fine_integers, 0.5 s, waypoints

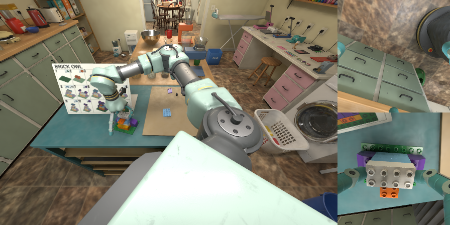R 490 -216 948, 1 0 -100, -100 9 -1, 115, tips 0 -48 145, 32 19 146, -96 56 128. L 359 429 1095, 0 0 -100, 0 -100 0, 142, tips 0 82 147, 71 -41 147, -71 -41 147. Base. Head -54 50. Camera 71 -61 1434, 38 -52 -77, -81 -59 0
49037,-21619,94761,-21132,23206,-85,11494,0,-4798,14461,3161,1929,14632,-9641,5582,12767,35854,42883,109488,31402,7,-33,14210,0,8200,14657,7109,-4106,14653,-7109,-4103,14653,0,0,0,-9408,8735

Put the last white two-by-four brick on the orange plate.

48993,-21424,94726,-21147,23221,-219,10015,0,-3829,14336,2464,853,14319,-9719,5632,12697,35846,42870,109495,31400,7,-36,14210,0,8202,14656,7109,-4106,14653,-7109,-4104,14653,0,1,-2,-9406,8735
